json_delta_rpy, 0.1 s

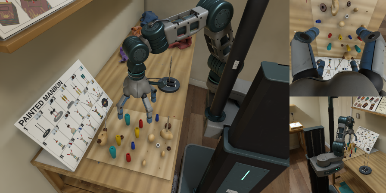R -165 483 200, 0 0 -100, -78 63 0, 143, tips 0 -81 158, 81 0 158, 0 81 158, -82 0 158. Base. Camera -670 307 758, 70 20 -68, 28 -96 0

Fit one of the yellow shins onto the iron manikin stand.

{"arm": {"position": {"x": -2.7, "y": 0.6, "z": -7.0}, "grip": 0.77, "thumb": {"thumb_x": 0.0, "thumb_y": 2.5, "thumb_z": 0.4}, "index": {"index_x": -3.4, "index_y": 0.0, "index_z": 0.3}, "middle": {"middle_x": 0.0, "middle_y": -3.1, "middle_z": 0.3}, "ring": {"ring_x": 2.9, "ring_y": 0.0, "ring_z": 0.3}}}
